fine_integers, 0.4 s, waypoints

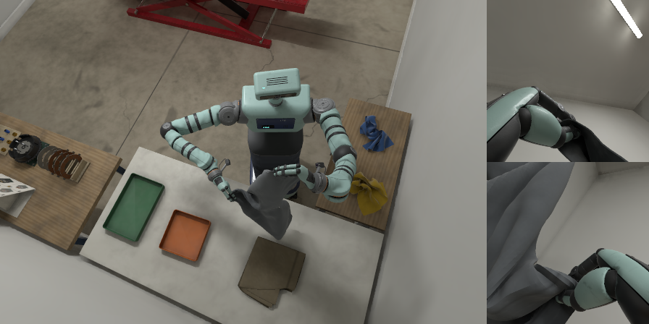R 501 -178 426, 61 56 -56, 57 19 80, 0, tips 11 34 105, 18 40 105, 3 40 105. L 500 2 788, -7 -99 -15, 4 15 -99, 0, tips 13 -36 104, 18 -41 105, 3 -37 105. Base. Camera 770 -8 1580, -35 -11 -93, -5 99 -10
50102,-17790,42570,13151,21967,13006,0,1128,3392,10455,1831,4007,10482,316,3988,10467,50006,208,78833,-1189,-23583,20327,0,1287,-3608,10409,1758,-4137,10490,316,-3679,10457,0,0,0

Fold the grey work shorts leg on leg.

50166,-15972,40309,12553,22215,13407,0,1730,6916,8372,1425,1694,9161,438,2845,9785,48613,-2217,80248,-980,-23622,19958,0,1788,-6843,8429,1535,-2042,9229,518,-2655,9804,-16,6,0
